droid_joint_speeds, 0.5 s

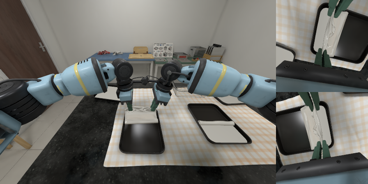R joints 126 28 -90 89 -77 80 -30, 550 -76 62, 0 26 -97, 100 1 0, 6. L joints 123 18 -86 82 96 -90 -24, 552 39 61, 0 -11 -99, -100 -1 0, 4. Torso joints 378. Base. Head 0 35. Camera 213 0 397, 82 0 -57, 0 -100 0

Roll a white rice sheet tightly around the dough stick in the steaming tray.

[-0.04, -0.05, -0.01, -0.12, -0.02, -0.02, -0.08, 0.94, -0.04, -0.03, -0.01, -0.11, -0.03, 0.02, -0.08, 0.95, 0.000, 0.000, 0.000, 0.000, 0.00, 0.00]
